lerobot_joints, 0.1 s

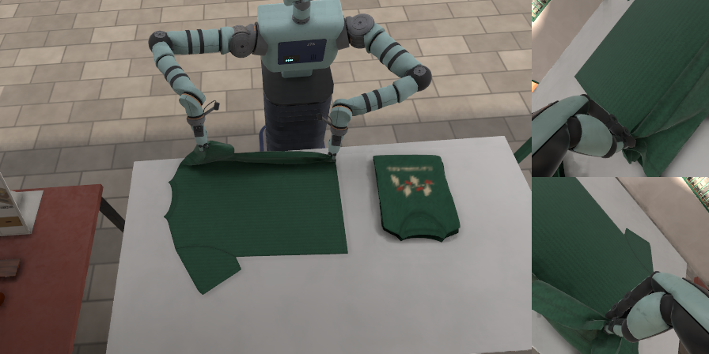R joints 30 102 -21 116 104 -71 56, 448 -401 166, -18 1 -98, 98 -1 -18, 0, tips 12 30 105, 18 40 105, 3 41 105. L joints 87 53 -84 117 80 -81 104, 468 84 74, -18 1 -98, -97 18 18, 0, tips 11 -40 103, 17 -36 103, 2 -46 107. Torso joints 215. Base. Camera 1245 -186 1284, -50 0 -87, 7 100 -4
{"right_j1.pos": 29.5, "right_j2.pos": 101.6, "right_j3.pos": -21.3, "right_j4.pos": 116.5, "right_j5.pos": 104.2, "right_j6.pos": -71.3, "right_j7.pos": 55.6, "right_grip.pos": 0, "right_thumb_x.pos": 11.5, "right_thumb_y.pos": 29.7, "right_thumb_z.pos": 105.1, "right_index_x.pos": 18.0, "right_index_y.pos": 39.7, "right_index_z.pos": 104.7, "right_middle_x.pos": 2.6, "right_middle_y.pos": 40.9, "right_middle_z.pos": 105.2, "left_j1.pos": 87.2, "left_j2.pos": 53.4, "left_j3.pos": -84.4, "left_j4.pos": 117.2, "left_j5.pos": 79.6, "left_j6.pos": -81.2, "left_j7.pos": 104.4, "left_grip.pos": 0, "left_thumb_x.pos": 10.5, "left_thumb_y.pos": -40.4, "left_thumb_z.pos": 103.0, "left_index_x.pos": 17.5, "left_index_y.pos": -35.7, "left_index_z.pos": 103.0, "left_middle_x.pos": 2.4, "left_middle_y.pos": -45.6, "left_middle_z.pos": 106.8, "t1.pos": 215.1, "forward.pos": 0.0, "left.pos": 0.0, "turn_left.pos": 0.0}

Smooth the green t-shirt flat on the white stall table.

{"right_j1.pos": 24.5, "right_j2.pos": 108.8, "right_j3.pos": -20.6, "right_j4.pos": 118.8, "right_j5.pos": 105.4, "right_j6.pos": -63.2, "right_j7.pos": 53.8, "right_grip.pos": 0, "right_thumb_x.pos": 18.1, "right_thumb_y.pos": 68.6, "right_thumb_z.pos": 82.4, "right_index_x.pos": 13.8, "right_index_y.pos": 15.2, "right_index_z.pos": 89.8, "right_middle_x.pos": 4.3, "right_middle_y.pos": 28.8, "right_middle_z.pos": 97.6, "left_j1.pos": 87.4, "left_j2.pos": 53.1, "left_j3.pos": -84.7, "left_j4.pos": 119.2, "left_j5.pos": 79.3, "left_j6.pos": -82.2, "left_j7.pos": 105.9, "left_grip.pos": 0, "left_thumb_x.pos": 17.6, "left_thumb_y.pos": -71.7, "left_thumb_z.pos": 82.4, "left_index_x.pos": 14.3, "left_index_y.pos": -17.9, "left_index_z.pos": 91.2, "left_middle_x.pos": 4.6, "left_middle_y.pos": -29.2, "left_middle_z.pos": 97.6, "t1.pos": 215.0, "forward.pos": 10.8, "left.pos": -0.8, "turn_left.pos": 0.6}
